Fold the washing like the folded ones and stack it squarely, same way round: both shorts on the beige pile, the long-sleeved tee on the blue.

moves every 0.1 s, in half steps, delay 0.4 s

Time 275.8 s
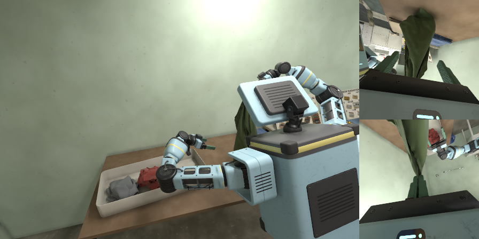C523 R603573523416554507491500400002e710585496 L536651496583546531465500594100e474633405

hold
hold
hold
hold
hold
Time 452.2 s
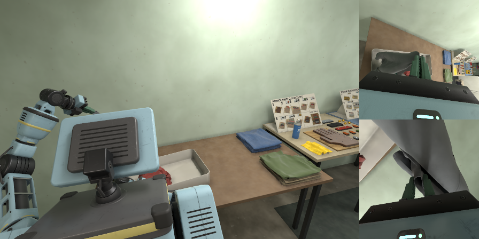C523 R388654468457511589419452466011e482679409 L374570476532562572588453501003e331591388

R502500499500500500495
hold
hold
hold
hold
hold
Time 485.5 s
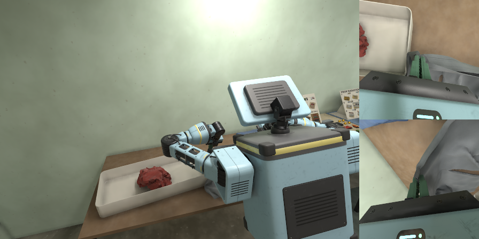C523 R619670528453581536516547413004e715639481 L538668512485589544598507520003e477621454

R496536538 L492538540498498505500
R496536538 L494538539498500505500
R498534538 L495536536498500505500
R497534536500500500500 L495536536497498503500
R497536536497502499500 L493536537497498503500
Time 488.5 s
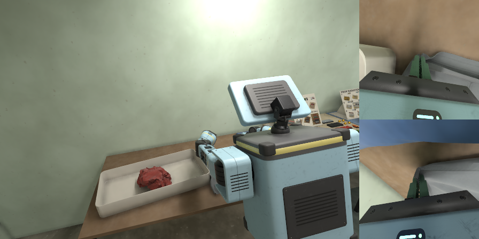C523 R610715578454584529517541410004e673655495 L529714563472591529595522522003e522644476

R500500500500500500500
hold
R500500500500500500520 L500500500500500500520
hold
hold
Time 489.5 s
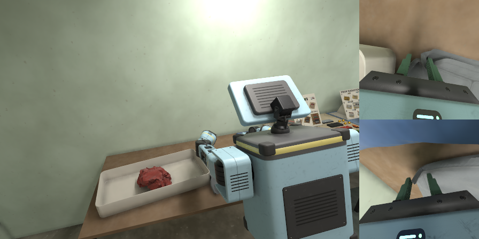C523 R610716578455584529517540410040e673655495 L529714563472591529595522522040e522644476

R501464519505502496500 L497466503
R500480511 L498480501
R501494504
hold
hold
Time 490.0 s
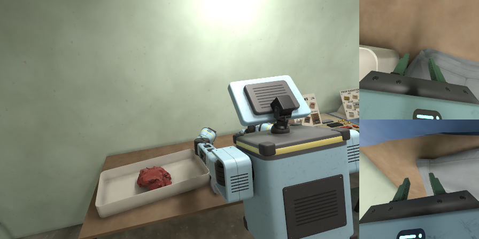C523 R610707582458584533517543411050e672651497 L529707564472591529595522522050e520640476

hold
R499486481493512494508 L509486501501502497504
R500472463488522487516 L520474501502502495508e490480502
R500462452488526486500 L523468499502500495500
R500466451487526488508e522472506 L522470495502500495504
R500466452485526489500 L522472495502502495500
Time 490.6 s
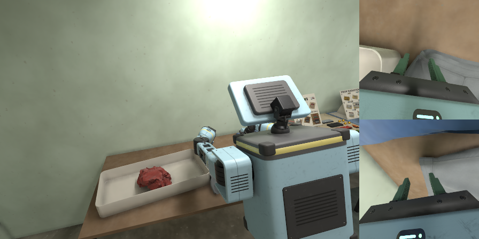C523 R611706581460586533514541410052e673650497 L530705564473592530595522521054e519639476

R498466453484526487508 L521470498504502494504
R498466453486524486500 L523468497504502494500
R500466452486524486508 L523470497502500495504
R502464452486526486500 L523470497501502493500
R500466451485526489500 L523472499501502493500
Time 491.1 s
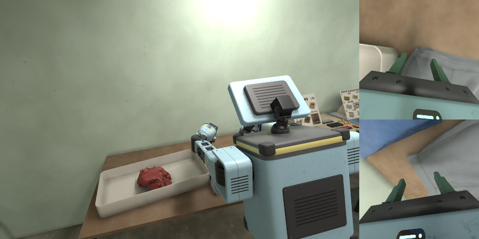C523 R610696568478593529496529404082e678643499 L536696563478592533597516521066e516635476

R492478443486528493500 L523478499
R485490435490530497504 L526486500501500497500
R483496431491530499500 L528490500500500496500
R485496431491532499500e502502499 L526492500500500496503
R483496431492532501500 L526492500
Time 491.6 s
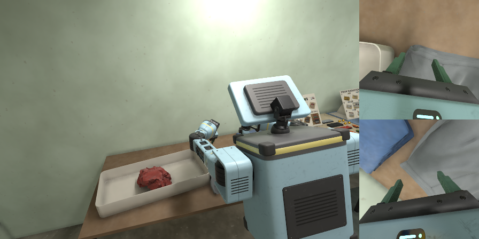C523 R610688555494598521475519405090e676638500 L542689562483592534597511520070e514632476

R483496431490532502504 L526492500499502498504
R482494429489532500500 L526490500499502496500
R482492428491530499500 L524490501
R482492428491530499500 L524490501500500496500
R483492431491532499504e489504500 L526490500
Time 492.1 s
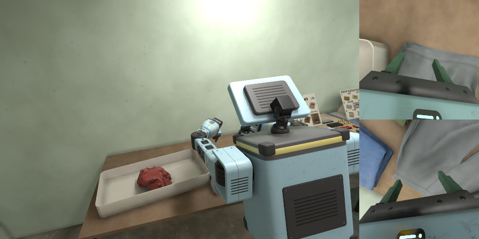C523 R605686536499599515448512415098e677640500 L549687562485593534598508519074e518631477

R483492431492532501500e491486504 L528492500501500497500
R483492431492532501500e491480506 L528492500499500496503
R483492431489532500500e490476506 L526492500499502496500
R483492431489532500504 L526490500
R483492431492532501500e486488503 L524488501501500497500
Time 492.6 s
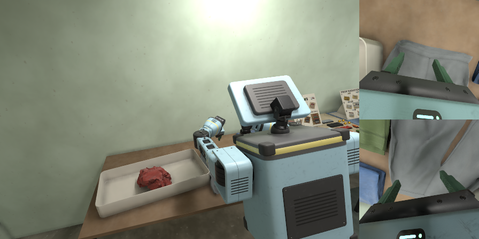C523 R600684517502600507426506433102e674641500 L556684562489593535598505519074e521630478

R482496429492530501500e487480505 L523490499500500496500
R482492429491530499500 L525490498
R481492430491532499504 L526492500499500496503
R480492428489532500500e478506500 L526492500
R482494434492530501500 L523492499501500497500
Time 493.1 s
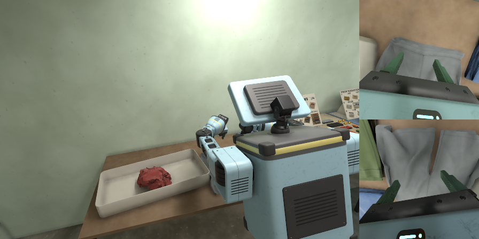C523 R596682499502600499410502457106e671636501 L563681562492594534598502518077e525629479

R490496459496518500500 L515494500501502497500
L504500500
hold
hold
hold
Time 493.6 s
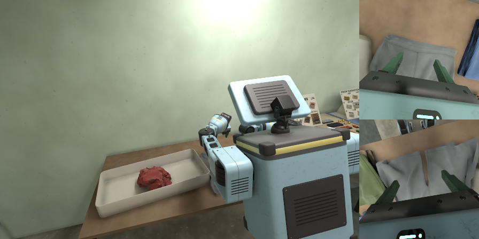C523 R591681482501600491402500482110e665637501 L569679562494594534598500518080e529628479

B500499499
B503495492
R500500500 B508487482
B512481473
B512479472
B509485479
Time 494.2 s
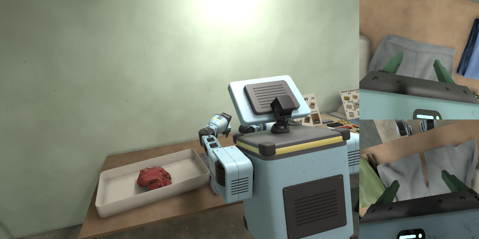C523 R591680482502600491402500482110e667637501 L569679562495594534598499517080e530628481

hold
R493498494500500500500
hold
hold
hold
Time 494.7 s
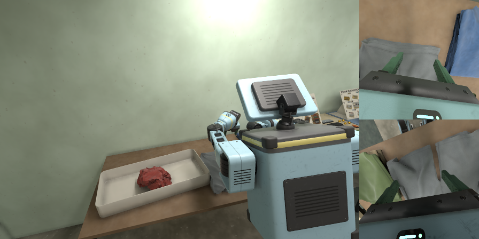C523 R607681490500600491400499490110e682637502 L592680572497594534600500509080e545628492

hold
hold
hold
hold
hold
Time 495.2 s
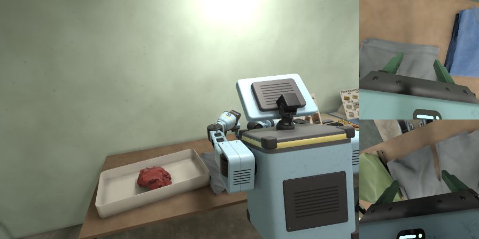C523 R606681489500600491401499490110e681637502 L590679571497594534600499509080e544628491

R483528485503498501500 L481528497500498500500
R465556471504496500500 L463556493498496501500
R455572464506494500500 L451574492498494501500
R454572465507494501500 L455568495500494500500
R456572461507494501500 L457570494497494499500
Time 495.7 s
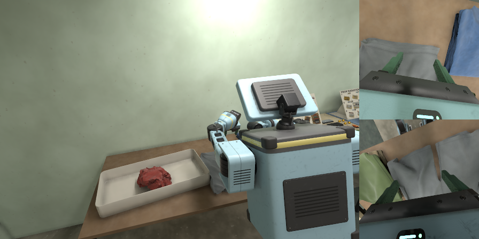C523 R605681489500600491401499490110e680638502 L590680571497594534600499509080e542629491

R458570459507494501500 L458570493497494499500
R456568461508496503500 L457574489500494500500
R458566465507496501500 L459574489500494500500
R476554477e471522488 L474560493
R493544492501498502500 L492542497
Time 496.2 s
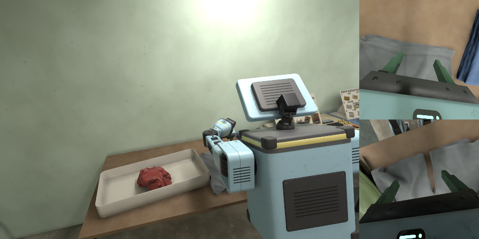C523 R594700479500600497401500485110e667649499 L578698569496595532599499515080e534639489

R503538501 L502534499
R503538501 L501534502
R500538500 L501536502
R500536500 L500534500
R501522502 L502522499
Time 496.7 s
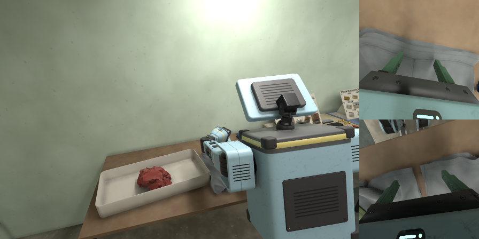C523 R587715473499600500402499482110e661656496 L571714567495595532598499518080e533647487

R501508502
hold
R500504500
hold
R501504502500500500490 L500508500498500501493
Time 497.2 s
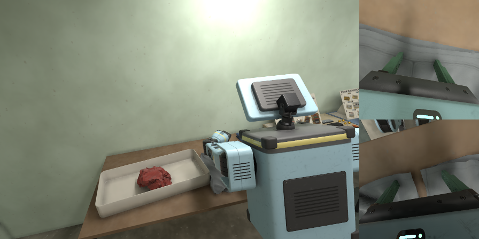C523 R587722473499600500402499482110e661659495 L571721567494594532598500518080e535650486

hold
hold
hold
R501504502500500500490 L497508499500500500493
hold
hold
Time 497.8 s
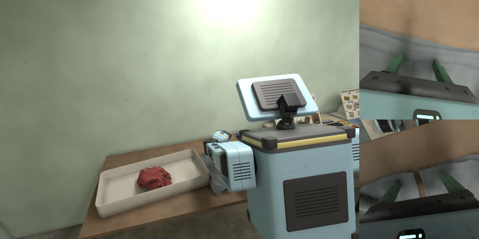C523 R587722473499600501402499482101e661659495 L571721568494595532598500518074e536650486

hold
R500504500500500500491 L497508499498500501493
hold
hold
hold
R500504500500500500490 L497508499499500498493
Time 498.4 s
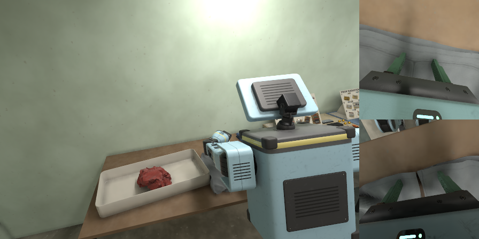C523 R587722473499600501402499482085e661659495 L571721568494594532598500518061e536650486

hold
hold
hold
R501504502498500501490 L499508498498500501493
R501504502498500501490
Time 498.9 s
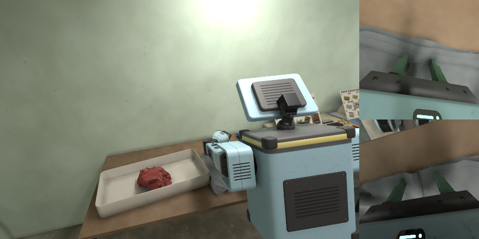C523 R587722473499600501402499482073e661659495 L571721567495594532598499518054e535650486

hold
hold
R500504500500500500492 L500508500500500500493
hold
hold
hold
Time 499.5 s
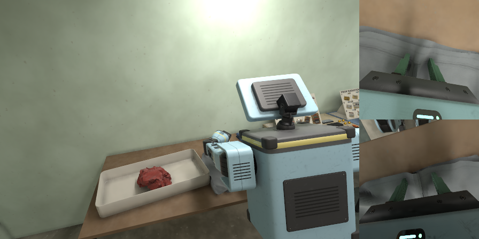C523 R587722473499600500402499482063e661659495 L571721567495595532598500518047e535650486

R501504502500500500490 L497508499497500499493
hold
hold
L499508498500498500500
R501504502500502500490 L499508498500498500493
